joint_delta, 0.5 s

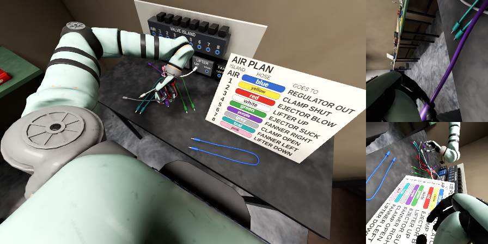R joints 17 143 -15 131 -12 35 78, 363 -271 292, 33 -9 -94, 25 97 0, 13, tips 14 22 90, 14 58 91, 5 36 62. L joints 77 69 -81 103 -114 144 -62, 330 267 135, -41 -42 -81, 71 -70 0, 3, tips 15 -27 90, 15 -48 92, 6 -38 52. Torso joints 278. Base. Head 30 56. Camera 98 35 539, 41 28 -87, 50 -87 -5

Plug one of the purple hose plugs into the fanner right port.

R499500501499500500500499t500500500i500500500m500500500 L476467542465525487573497t501493497i501507496m500500500 B500500500
